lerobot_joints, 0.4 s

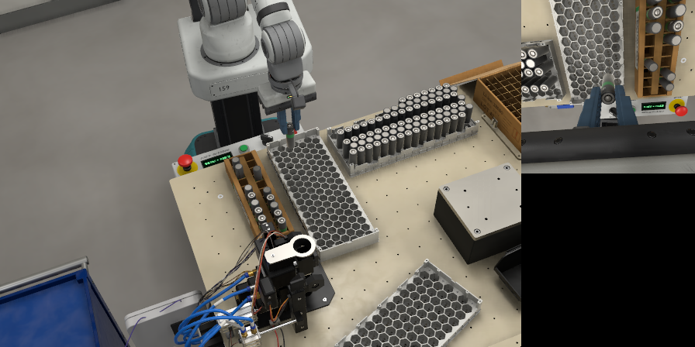R joints -8 17 108 0 55 0, 532 64 167, 0 0 -100, 14 -99 1, 17. Torso joints 430. Camera 1484 -107 1144, -65 6 -76, 21 97 -9
{"j1.pos": -7.9, "j2.pos": 16.8, "j3.pos": 108.4, "j4.pos": -0.4, "j5.pos": 54.8, "j6.pos": 0.1, "grip.pos": 16, "t1.pos": 430.0}

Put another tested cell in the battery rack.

{"j1.pos": -19.4, "j2.pos": 15.6, "j3.pos": 110.3, "j4.pos": 0.1, "j5.pos": 54.0, "j6.pos": 11.3, "grip.pos": 10, "t1.pos": 430.0}
